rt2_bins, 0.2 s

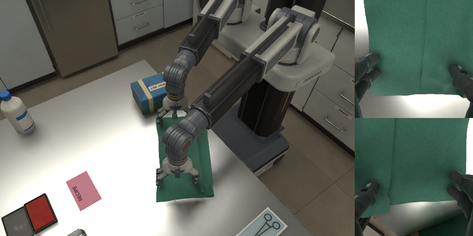R 555 120 896, 1 0 -100, 84 -55 1, 97, tips 0 -58 145, 12 56 146, -12 56 146. L 696 338 897, 0 -1 -100, -84 54 0, 97, tips 0 58 145, 12 -56 146, -12 -56 146. Camera 963 734 1810, -36 -53 -77, -82 57 0

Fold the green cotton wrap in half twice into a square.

0 127 128 128 128 128 128 3 128 123 127 128 133 127 128 132 127 128 129 128 127 127 128 24 128 125 129 128 124 128 128 125 128
